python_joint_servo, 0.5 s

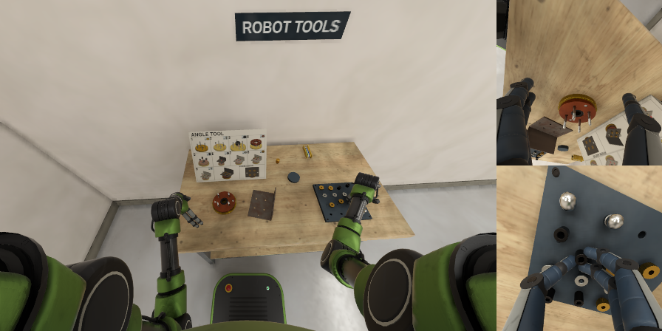R joints 34 16 84 -18 -64 -152, 516 -555 37, 0 0 -100, -50 87 0, 5, tips 0 -12 145, 12 15 147, -12 5 145. L joints 12 -17 129 -1 -70 -156, 427 261 98, 13 -22 -97, 86 50 0, 126, tips 0 75 145, 12 -74 147, -12 -74 147. Torso joints 667. Base. Head 0 52. Camera 108 -1 846, 62 0 -78, 0 -100 0
right.servo_j([0.597, 0.276, 1.470, -0.318, -1.115, -2.646])
right.gripper.move(0.005)
right.move_thumb(0.000, -0.012, 0.145)
right.move_index(0.012, 0.015, 0.147)
right.move_middle(-0.012, 0.005, 0.145)
left.servo_j([0.213, -0.289, 2.248, -0.011, -1.218, -2.731])
left.gripper.move(0.126)
left.move_thumb(0.000, 0.075, 0.145)
left.move_index(0.012, -0.074, 0.147)
left.move_middle(-0.012, -0.074, 0.147)
torso.move(0.667)
base.move(0.000, 0.000, 0.000)
head.move(0.001, 0.901)

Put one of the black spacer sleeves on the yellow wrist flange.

right.servo_j([0.596, 0.276, 1.505, -0.314, -1.149, -2.657])
right.gripper.move(0.000)
right.move_thumb(0.000, -0.003, 0.141)
right.move_index(0.012, 0.002, 0.142)
right.move_middle(-0.012, 0.001, 0.144)
head.move(-0.001, 0.901)
